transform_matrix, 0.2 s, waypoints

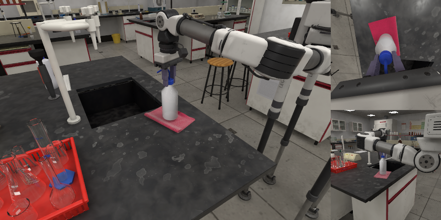R 698 -303 181, -1 -1 -100, 95 31 -1, 33. Camera 1053 294 481, -41 -74 -53, -86 50 -3
matrix: -0.312 0.950 -0.009 0.698 0.950 0.312 -0.007 -0.303 -0.004 -0.010 -1.000 0.181; gripper: 0.033

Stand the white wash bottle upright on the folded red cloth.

matrix: -0.320 0.947 -0.009 0.698 0.947 0.320 -0.007 -0.303 -0.004 -0.010 -1.000 0.173; gripper: 0.031
